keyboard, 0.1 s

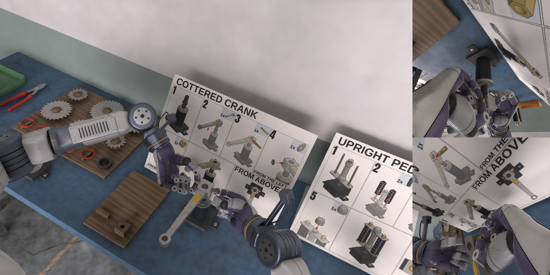R 79 650 477, -88 0 47, 36 64 68, 0, tips 18 35 106, 19 55 108, 6 45 62, -10 43 56, -22 42 51. L 52 646 491, 86 2 -51, 18 -94 28, 0, tips 17 -35 105, 18 -57 107, 7 -44 69, -9 -40 61, -20 -40 55. Base. Camera 775, 7 70 71, 99 -10 0

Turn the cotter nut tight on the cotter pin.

R> x1 L> f1 i10 l6 x1 thumb 0 -1 0 middle 0 0 -1 ring 0 0 -1 little 0 0 -1
